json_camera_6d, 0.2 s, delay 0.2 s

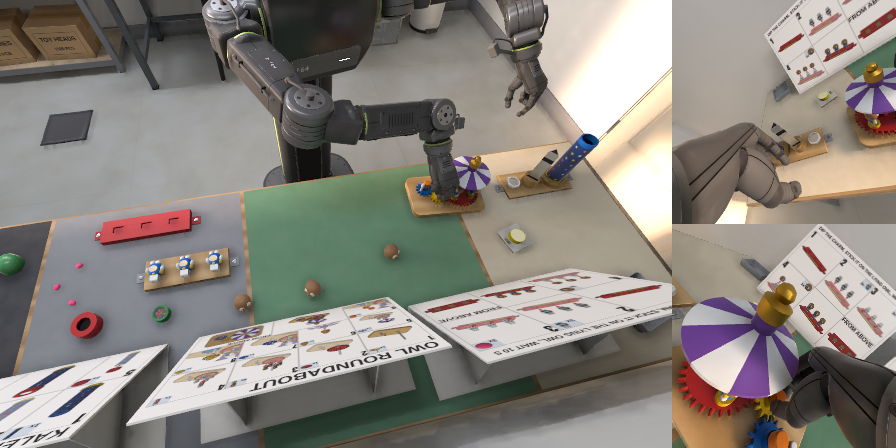R 270 -85 829, 1 48 88, 37 81 -45, 7, tips 12 28 104, 20 48 105, 5 48 105, -9 36 47, -18 35 42. L 455 -295 821, -3 49 87, -59 -71 38, 13, tips 13 -21 104, 13 -57 105, 6 -36 62, -8 -33 56, -18 -32 50. Base. Camera 726, 3 -49 -87
{"right": {"position": [0.270, -0.085, 0.829], "rotation": [0.928, -0.332, 0.169, 0.373, 0.813, -0.447], "gripper": 0.007, "thumb": [0.012, 0.028, 0.104], "index": [0.020, 0.048, 0.105], "middle": [0.005, 0.048, 0.105], "ring": [-0.009, 0.036, 0.047], "little": [-0.018, 0.035, 0.042]}, "left": {"position": [0.455, -0.295, 0.821], "rotation": [-0.805, 0.506, -0.310, -0.593, -0.709, 0.382], "gripper": 0.013, "thumb": [0.013, -0.021, 0.104], "index": [0.013, -0.057, 0.105], "middle": [0.006, -0.036, 0.062], "ring": [-0.008, -0.033, 0.056], "little": [-0.018, -0.032, 0.050]}, "base": [0.000, 0.000, 0.000]}

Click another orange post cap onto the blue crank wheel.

{"right": {"position": [0.270, -0.085, 0.828], "rotation": [0.928, -0.333, 0.169, 0.373, 0.813, -0.447], "gripper": 0.012, "thumb": [0.012, 0.025, 0.104], "index": [0.020, 0.051, 0.105], "middle": [0.005, 0.051, 0.105], "ring": [-0.009, 0.036, 0.046], "little": [-0.018, 0.035, 0.042]}, "left": {"position": [0.455, -0.295, 0.821], "rotation": [-0.805, 0.506, -0.310, -0.593, -0.709, 0.382], "gripper": 0.013, "thumb": [0.012, -0.021, 0.104], "index": [0.013, -0.057, 0.105], "middle": [0.005, -0.037, 0.062], "ring": [-0.009, -0.033, 0.055], "little": [-0.018, -0.032, 0.050]}, "base": [0.000, 0.000, 0.000]}
